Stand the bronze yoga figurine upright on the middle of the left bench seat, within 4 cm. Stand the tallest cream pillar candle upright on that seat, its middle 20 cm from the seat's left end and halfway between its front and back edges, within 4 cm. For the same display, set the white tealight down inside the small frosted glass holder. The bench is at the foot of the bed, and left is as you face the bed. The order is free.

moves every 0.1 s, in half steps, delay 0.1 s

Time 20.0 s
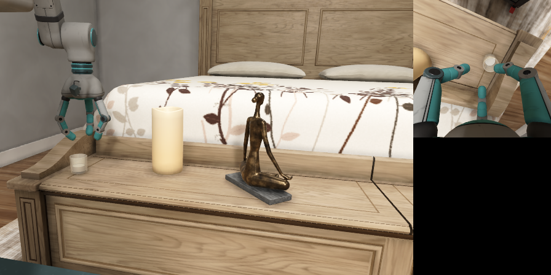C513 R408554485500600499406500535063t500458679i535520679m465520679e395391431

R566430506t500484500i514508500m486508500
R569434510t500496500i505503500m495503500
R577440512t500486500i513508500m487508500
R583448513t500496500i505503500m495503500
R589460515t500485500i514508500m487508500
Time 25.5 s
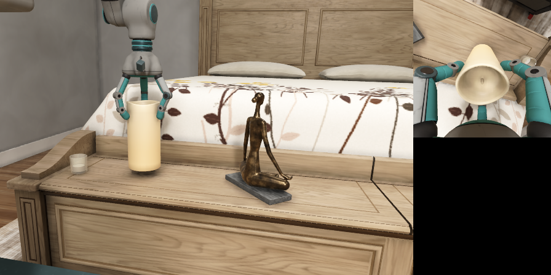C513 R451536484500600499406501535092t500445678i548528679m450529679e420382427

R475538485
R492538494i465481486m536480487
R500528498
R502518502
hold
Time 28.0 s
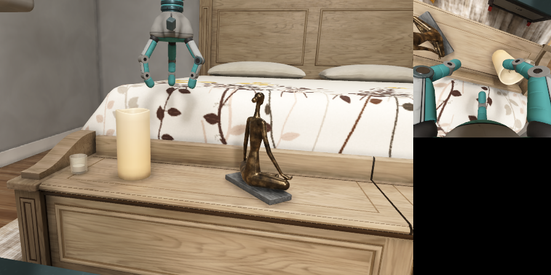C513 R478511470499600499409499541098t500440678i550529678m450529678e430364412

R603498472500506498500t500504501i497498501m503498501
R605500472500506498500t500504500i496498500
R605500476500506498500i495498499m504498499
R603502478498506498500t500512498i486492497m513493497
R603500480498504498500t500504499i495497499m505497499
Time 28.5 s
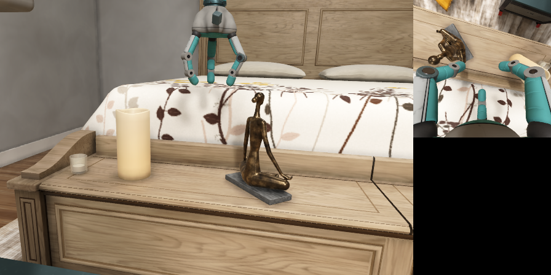C513 R506508463499600499411499545084t500448679i544526678m455526678e444368409

R601500480500504500500t500499501i501500501m499501501
R599500482500506500500i506503502
R591504483500506498500t500497501
R561514488
R530524494
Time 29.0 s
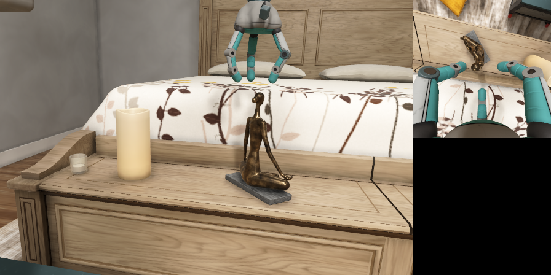C513 R533506458499600499413500549081t500449679i543525679m456525679e457378407

R510524497
R504518500
R502514502
hold
hold
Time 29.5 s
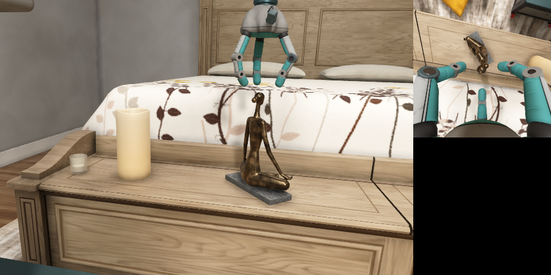C513 R535508458499600499413500549081t500449679i543525679m456525679e459381407

hold
R500534500
R500560502t500501500i498499500m501499500
R500584500i499500500
R504592504t500504500i497498500m503498500
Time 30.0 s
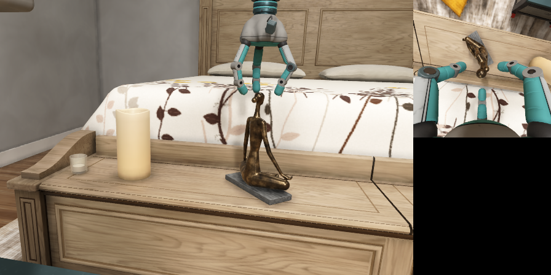C513 R535513458499600498413500549081t500449679i543525679m456525679e460385408

R502598502t500507499i492495498m508495498
R500594500t500504500i497498500m503498500
R500576500t500507498i491495498m508495498
R500556500t500499500i502501501m499501501
R502532502
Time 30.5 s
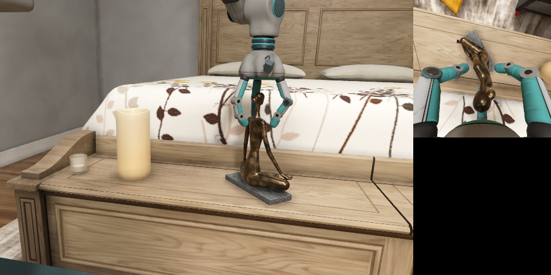C513 R535536458499600498413500549064t500457678i535520678m464521678e463401411

Rt500497501
hold
Rt500505500i494497500m505497500
Rt500511500i489494500m510494500
Rt500511500i489494500m510494500
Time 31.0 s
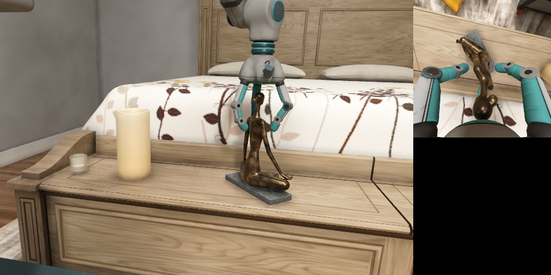C513 R536537458499600499413500549065t500457679i536521679m463521679e464403411

Rt500511500i489494500m510494500
Rt500511500i489494500m510494500
Rt500511500i489494500m511494500
Rt500511500i498499499m511494500
Rt500504500i496498498m504497499
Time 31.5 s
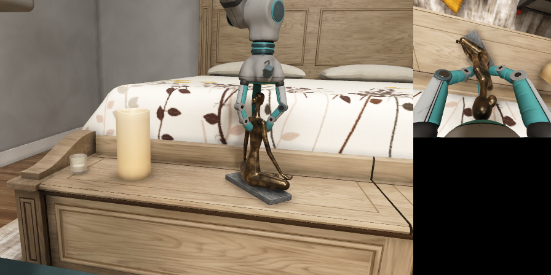C513 R535537458499600499413500549032t500474679i523514681m478512680e464403411

Rt500509495i483490491m511493493
Rt500517489i471483482m521487484
Ri472484483
Rt500518490i472484482m522488485
R500506500t500520489i470483480m525487483
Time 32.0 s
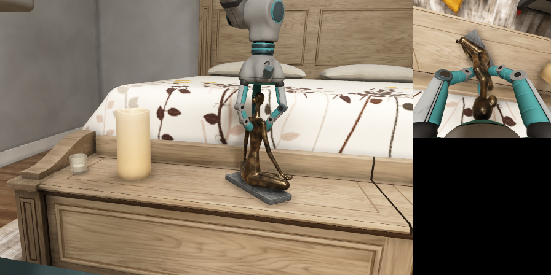C513 R535538458499600499413500549029t500476678i523513679m480511678e464403411

R500494500t500523487i467481477m527485481
R502480500i466481476m529485480
R504474502t500524486m529485479
R502476500i467480477m530486479
R500488500
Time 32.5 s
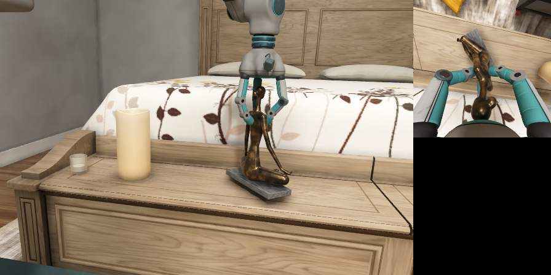C513 R536533458499600499413500549028t500476678i522513679m480510678e463399411

hold
hold
hold
hold
hold
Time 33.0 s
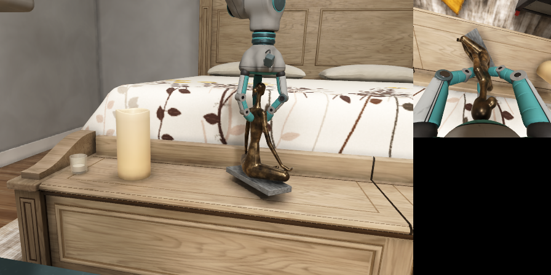C513 R535531458499600499413500549028t500476678i522513679m480510678e463398411

R482506505
R461506510m530487479
R441508515
R427510518
R417506521
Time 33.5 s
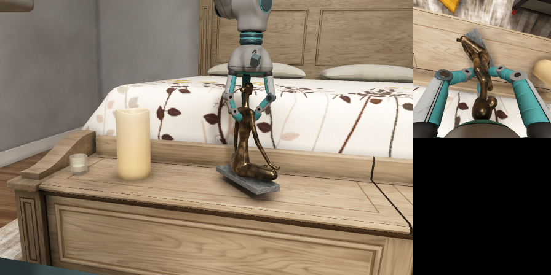C513 R526532461500600499413500550028t500476678i522513679m480510678e459394412

R411502523i468479476m531487479
R419506521
R435514518
R461526510
R486534507
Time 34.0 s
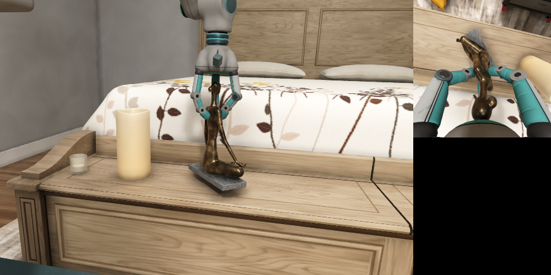C513 R505532466500600499413500549028t500476678i522513679m480511678e449386416

R498534502
R498526500
R500516500
R500510500
hold
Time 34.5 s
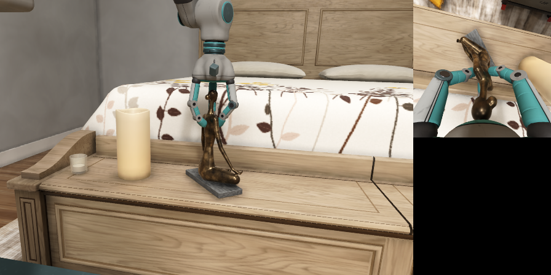C513 R505537466499600499413500549028t500476678i522513679m480511678e449390417

Ri468479477m530488480
R500512500t500518491i475484484m524491486
R500510500t500506497i491494496m509497496
R500508500t500499500i501500500m499500500
Rt500497500i502501500m497501500
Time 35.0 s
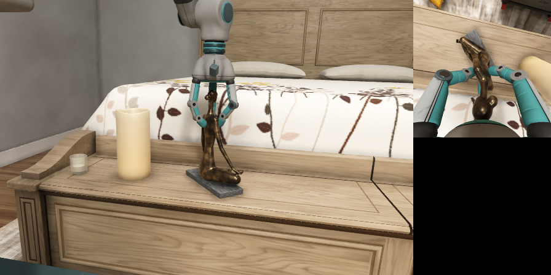C513 R504538466499600499413500550030t500475678i524513680m480511678e449390417

R500508500t500495500i503502500m496502500
Rt500482500i513508499m483510500
Rt500473500i525515497m476514500
Rt500479500i520512498m480512500
R498508498i511507499m488507500
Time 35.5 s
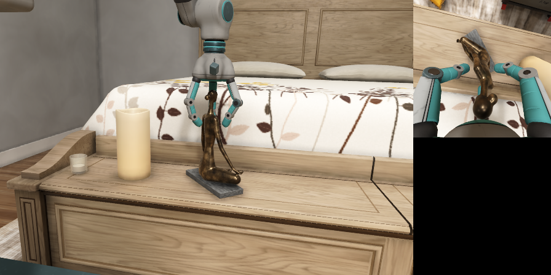C513 R505537466500600499413500549073t500453678i541523679m462522678e449389417

R498488500i501501501
R500464500
R496438496
R489424489
R485418481
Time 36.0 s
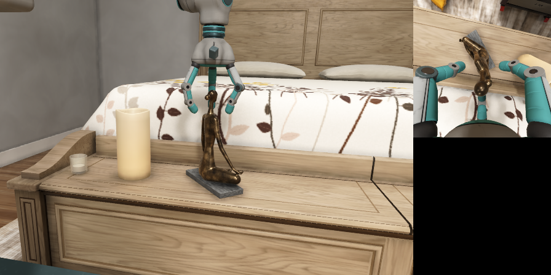C513 R504527466500600499413500550086t500447678i546527679m454526678e447382415

R476424467
R466434458
R457448454
R464468462
R477488475
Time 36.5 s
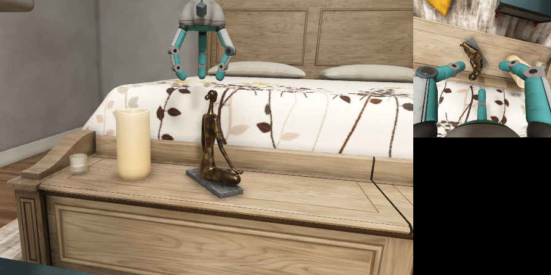C513 R496504456500600500413500549086t500447678i546526679m454526678e439361404

R485502485
hold
hold
R500510500
hold
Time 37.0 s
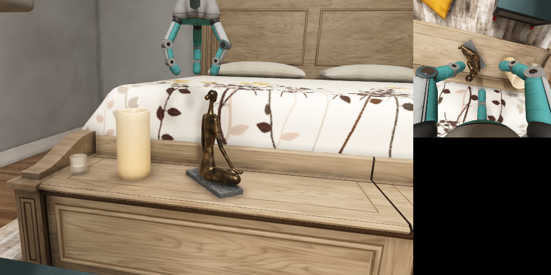C513 R493502453500600499413500549086t500447678i546526679m454526678e436357401

hold
hold
hold
hold
hold
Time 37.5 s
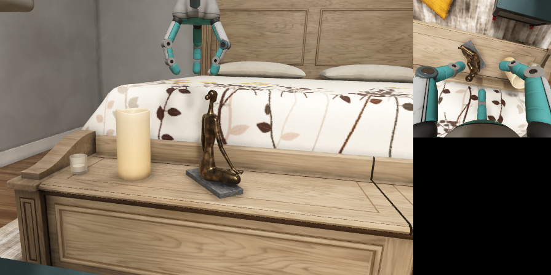C513 R493502453499600499413500549086t500447678i546526679m454526678e436357401

hold
hold
hold
hold
hold
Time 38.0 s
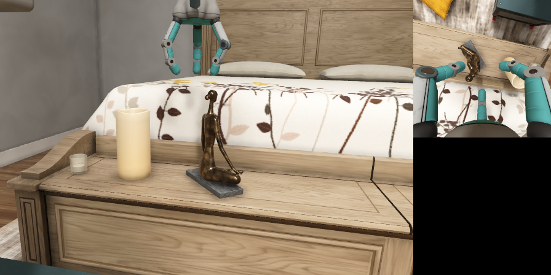C513 R493502453499600499413500549086t500447678i546526679m454526678e436357401

hold
hold
hold
hold
hold
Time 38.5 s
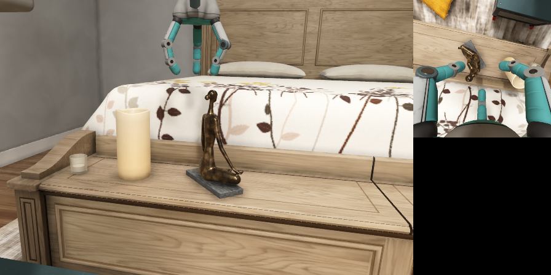C513 R493502453499600499413500549086t500447678i546526679m454526678e436357401

done
